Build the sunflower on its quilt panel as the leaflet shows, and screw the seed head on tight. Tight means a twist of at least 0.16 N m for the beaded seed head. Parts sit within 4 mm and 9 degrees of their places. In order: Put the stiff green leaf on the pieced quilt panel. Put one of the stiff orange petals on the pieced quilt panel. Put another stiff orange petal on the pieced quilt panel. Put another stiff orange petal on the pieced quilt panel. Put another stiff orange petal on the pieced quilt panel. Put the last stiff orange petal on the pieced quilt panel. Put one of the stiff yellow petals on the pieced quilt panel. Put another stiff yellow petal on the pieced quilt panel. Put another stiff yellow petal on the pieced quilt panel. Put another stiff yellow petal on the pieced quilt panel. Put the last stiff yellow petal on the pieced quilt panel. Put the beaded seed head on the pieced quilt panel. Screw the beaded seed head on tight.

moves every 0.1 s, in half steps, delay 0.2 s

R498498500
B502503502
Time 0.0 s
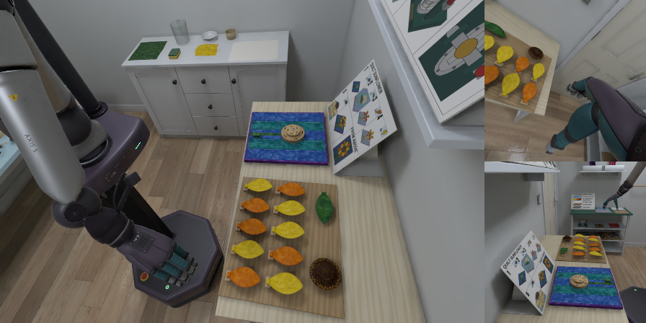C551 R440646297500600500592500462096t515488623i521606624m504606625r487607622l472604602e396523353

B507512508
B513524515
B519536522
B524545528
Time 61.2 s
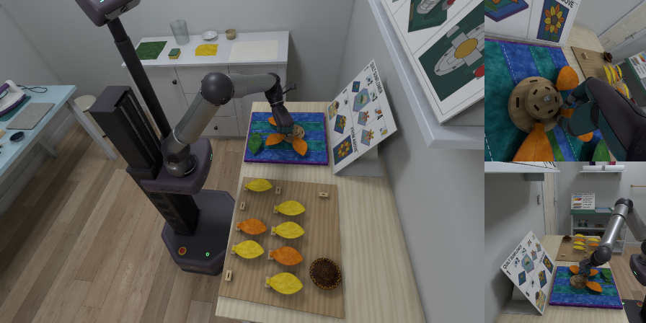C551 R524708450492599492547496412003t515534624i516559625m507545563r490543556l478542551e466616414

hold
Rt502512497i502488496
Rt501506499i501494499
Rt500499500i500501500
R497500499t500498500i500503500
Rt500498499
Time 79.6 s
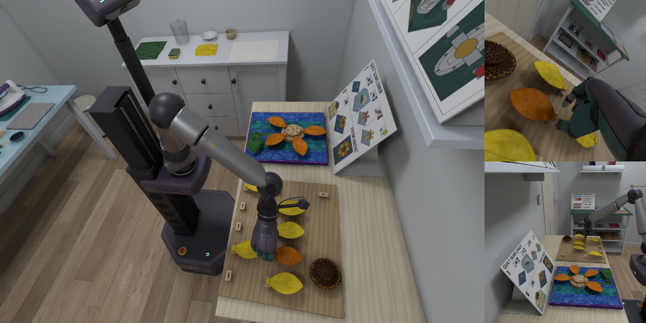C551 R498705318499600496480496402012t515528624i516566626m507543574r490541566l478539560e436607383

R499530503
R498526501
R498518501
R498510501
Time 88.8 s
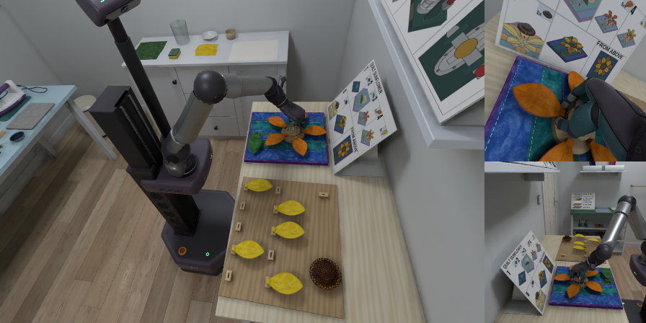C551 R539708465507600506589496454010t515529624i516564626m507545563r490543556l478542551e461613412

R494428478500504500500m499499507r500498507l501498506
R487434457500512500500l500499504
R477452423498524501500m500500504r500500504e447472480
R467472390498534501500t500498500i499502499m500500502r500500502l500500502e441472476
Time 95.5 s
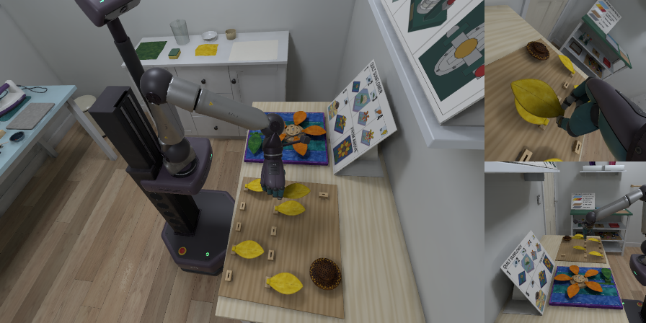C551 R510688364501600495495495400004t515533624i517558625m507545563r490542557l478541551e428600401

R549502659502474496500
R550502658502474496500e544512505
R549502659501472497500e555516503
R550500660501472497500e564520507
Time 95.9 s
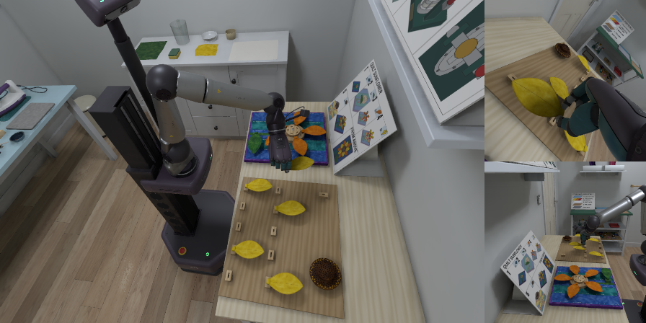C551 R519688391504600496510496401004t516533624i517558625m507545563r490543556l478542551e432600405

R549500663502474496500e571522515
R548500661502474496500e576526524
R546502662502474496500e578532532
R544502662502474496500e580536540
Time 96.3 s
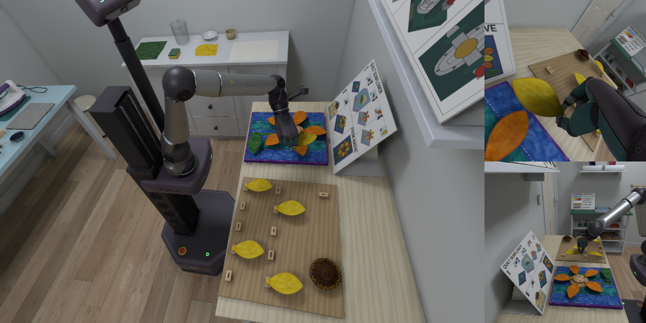C551 R528688418506600497525496403004t516533624i517558625m507545563r490543556l478542551e442603406

R542502655502474496500e576540544
R540502639502476496500e569538548
R532510608502480496500e556536542
R520524571
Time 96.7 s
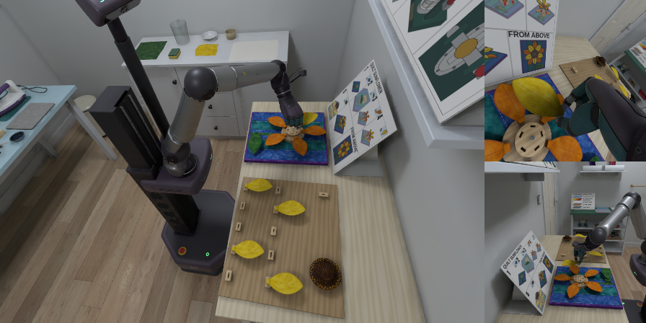C551 R535689445507600499539496408004t516533624i517558625m507545563r490543556l478542551e455609412

R508540539502492499500
R503552517
R500550504
R497538499
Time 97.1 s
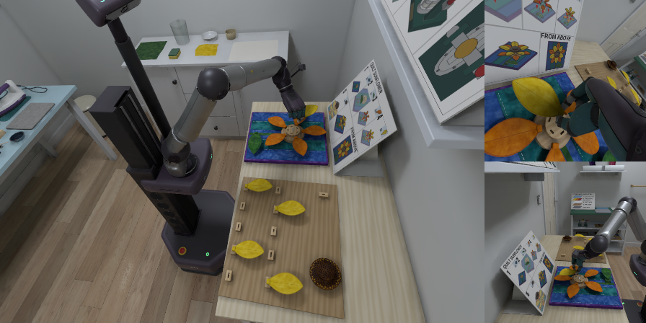C551 R539694457508600500546496411004t516533624i517558625m507545563r490543556l478542551e463614418

R499522498
hold
hold
hold
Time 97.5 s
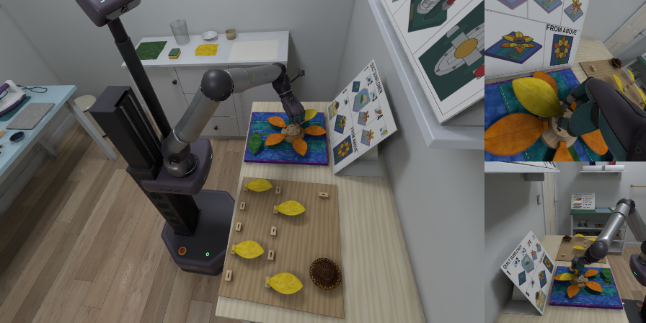C551 R539700458508600500547496412004t516533624i517558625m507545563r490543556l478542551e466616419

R496498498
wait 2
R497500495503504501500
R496504493505506502500
R496506493
R495510496
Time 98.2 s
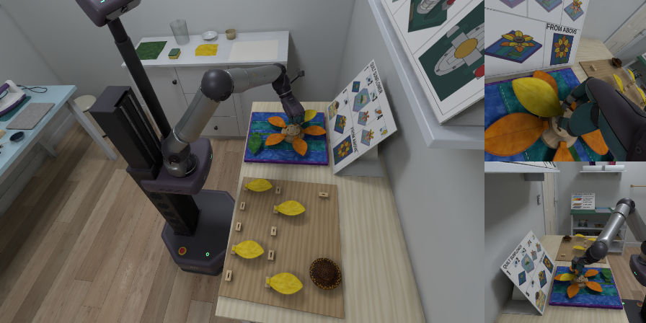C551 R539700458508600501546497411004t516533624i517558625m507545563r490543556l478542551e466616419

R496510498
R497512499
R497512499
R497514499i501488496
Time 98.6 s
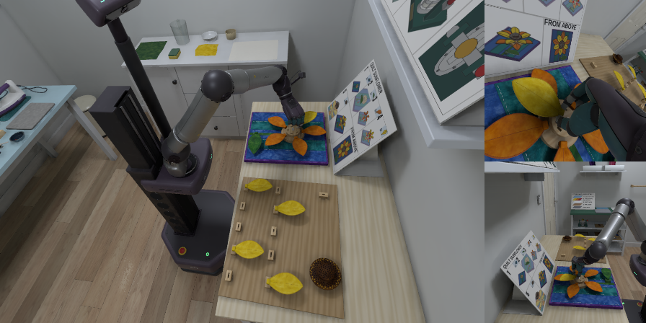C551 R539702457508600502544499410004t516533624i517558625m507545563r490543556l478542551e466616418

R499512498
R499512498
R499512498
hold
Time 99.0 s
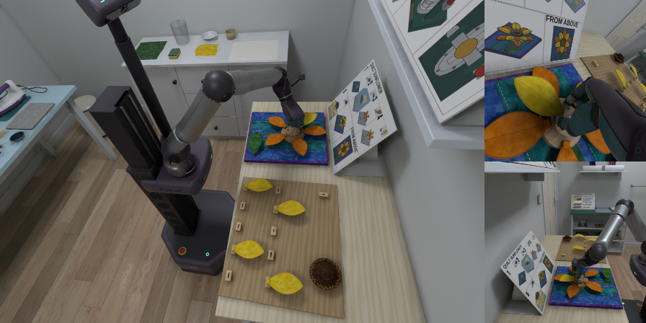C551 R539704457508600503544499410004t516533624i516559625m507545563r490543556l478542551e467617419

hold
R499498498500500500500
hold
hold
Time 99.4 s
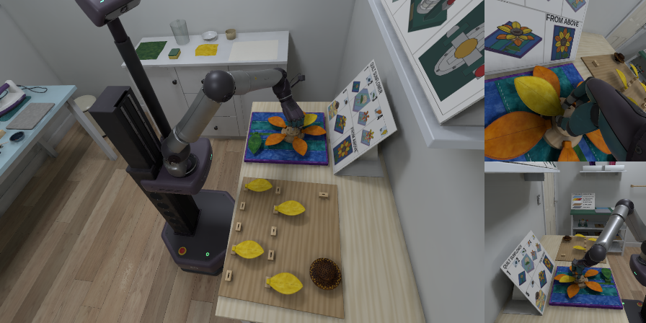C551 R539705457508600502544499410004t516533624i516559625m507545563r490543556l478542551e467617419

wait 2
Rt501507498i501493498
Rt500501500i500499500
Rt500498500i500502500
Rt500497500i499504500
hold
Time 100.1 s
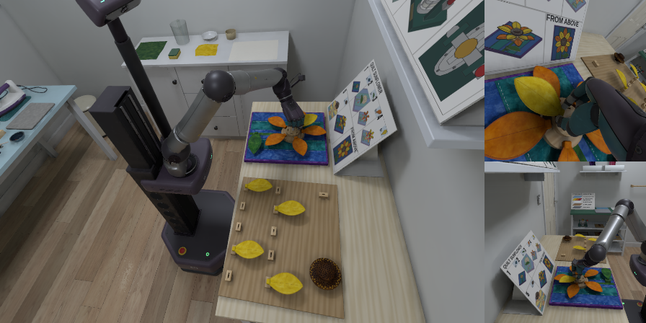C551 R539705457508600502544499410005t516532624i516559626m507545563r490543556l478542551e467617419

hold
Rt500499500i500501500
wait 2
R496496498
R496480498
R495456496t500501500i500501500m500500502r500499501l500499501
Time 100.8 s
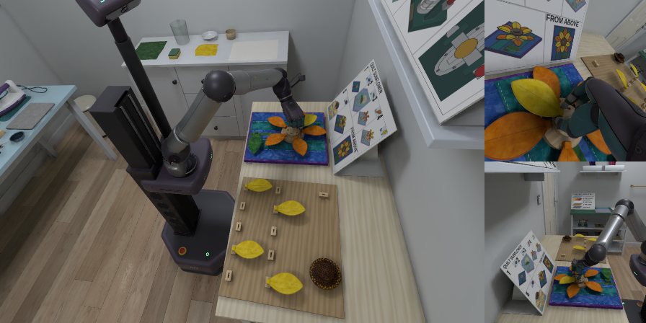C551 R539705457508600502544499410009t516529624i515563625m507545563r490543556l478542551e467617419

R496436489500502500500r500500503l500500503
R493426476t499500500m500499507r500499504l500499503
R484434447501506502500m500499504r500496505l501498506
R472454410499510503500m500499507r500498506e444464458
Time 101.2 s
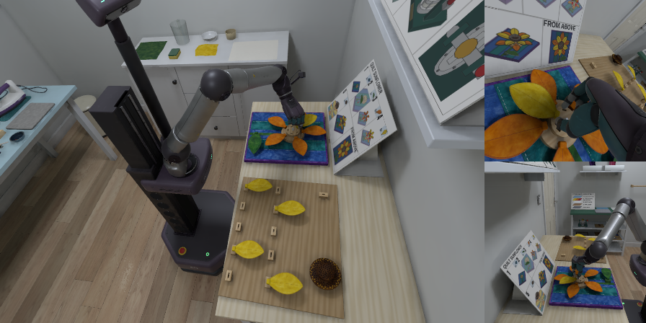C551 R539700456508600502544499410009t516530624i515564626m507545564r490543557l478541552e465615418

R460474373499516503500t500498500i500502500m499500505r500500504l500500503e432460449
R453488349498518501500m499500505r500501503l500500502e425460448
R451494337498520501500r500500502e417462455
R452498331497520502500e417468464
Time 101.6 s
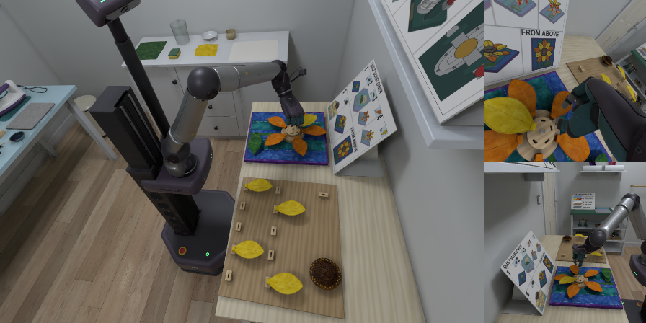C551 R535691444507600502539499408010t515529624i515565626m507543572r490541564l478539558e456609412

R454500330498520504500e422472473
R453500333498520504500e429476480
R452500334499520503500e435480486
R452500334498520501500e443486489
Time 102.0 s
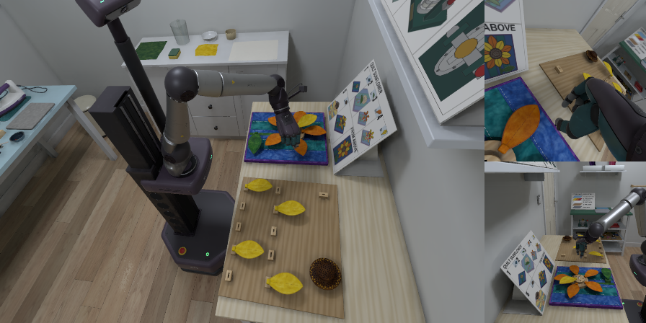C551 R528691416506600500529498404012t515528624i516566626m506543574r490541566l478539559e442603406

R453498336498520501500
R454498338497518502500
R455496339498518504500
R453496340498520504500
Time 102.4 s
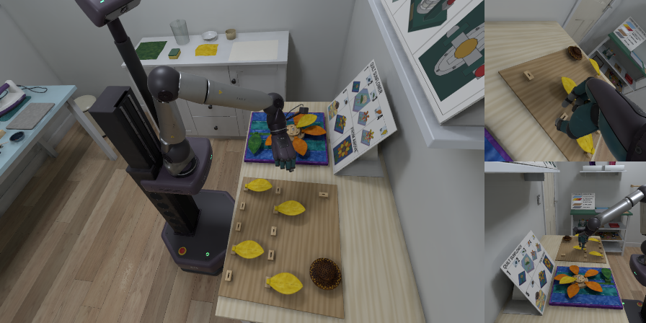C551 R520691389505600499518498402012t515528624i516566626m506543574r490541566l478539559e432600404

R452496339498520501500
R450498335498520501500e494504469
R449498333498520501500e500508459
R448500332498520501500
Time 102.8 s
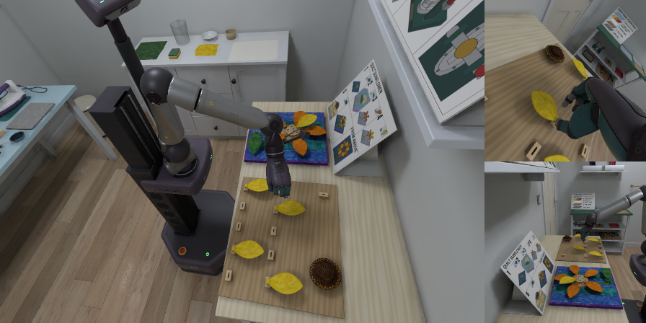C551 R513690362503600498507498400012t515528624i516566626m506543574r490541566l478539559e428600401

R448500336497520502500
R449502338498520504500
R450506342499520503500
R450510344499518503500e515530429
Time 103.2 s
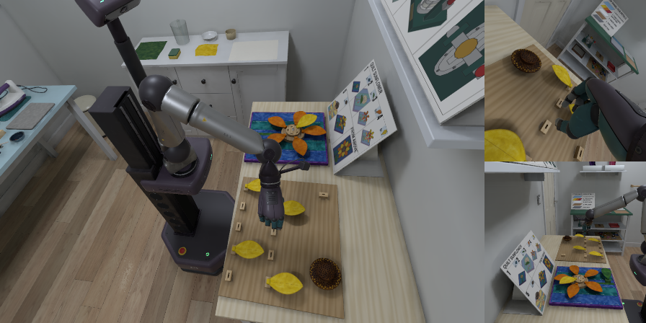C551 R505690333501600497495497400012t515528624i516566626m506543574r490541566l478539559e429602394

R456522362498516501500e515534429
R464542387498514501500e518534435
R476558426e521532449
R488564459e520526463
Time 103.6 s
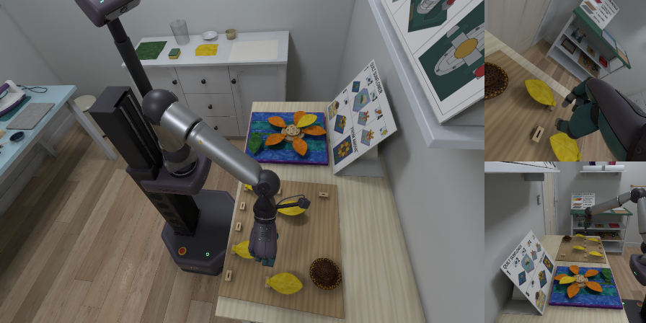C551 R497692307499600497485497401012t515528624i516566626m506543574r490541566l478539559e431606383

R495556482497502499500e518520476
R499538494
R499522498
hold
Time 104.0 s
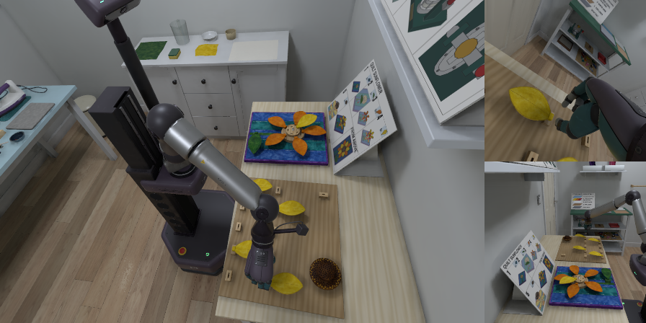C551 R494702297499600497481497402012t515528624i516566626m506543574r490541566l478539559e435611375

hold
hold
hold
R503510505
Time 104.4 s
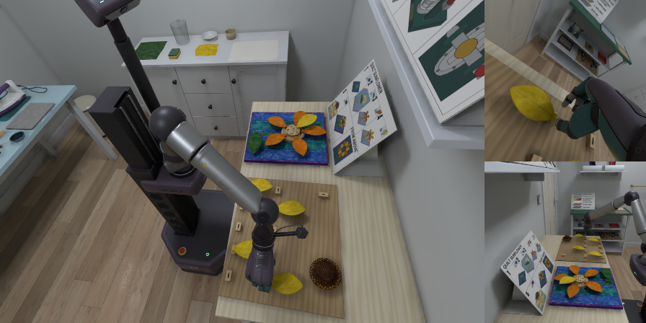C551 R494705297499600496480496402012t515528624i516566626m506543574r490541566l478539559e436612374

R506520506500498500500
R506530506
R502532503
R499526503
R498518501
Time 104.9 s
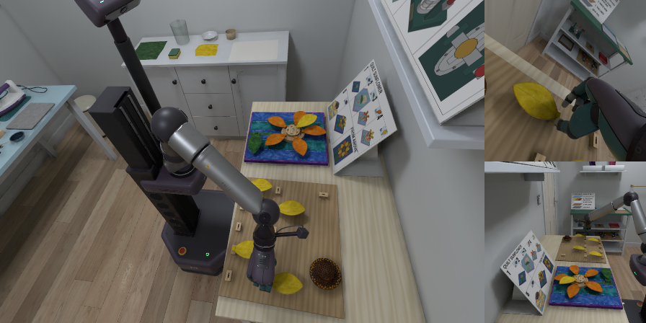C551 R495708297499600496481496402012t515528624i516566626m506543574r490541566l478539559e437613374

R498510501
hold
hold
hold
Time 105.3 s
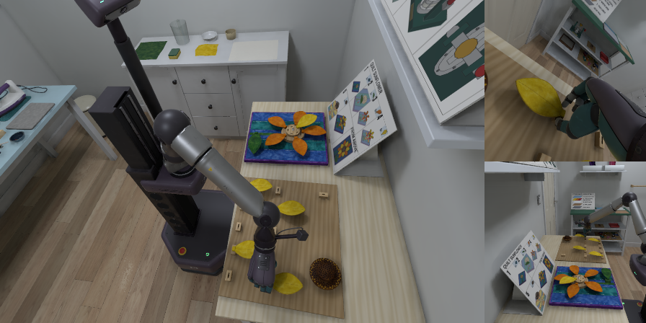C551 R495712297499600496481496402012t515528624i516566626m506543574r490541566l478539559e438614373

R498498501
R496496500t500505500i500495500
hold
Ri500494500
Ri500494500
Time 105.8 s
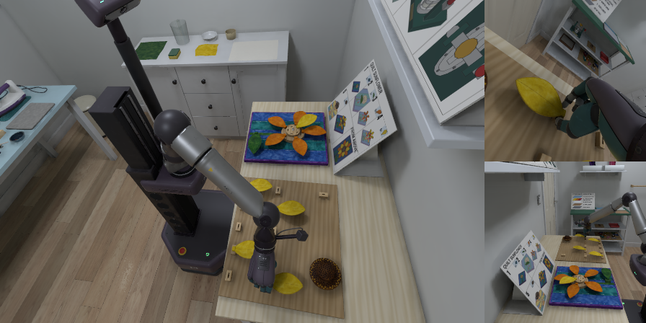C551 R495712297499600496481496402009t515530624i516564626m506543574r490541566l478539559e439614373

Rt500499500i501494500
Rt500503499i500496498
Rt501509498i501492497m500500498r500500499l501500499
Rt501515495i502488495m500500497r500500497l501500497
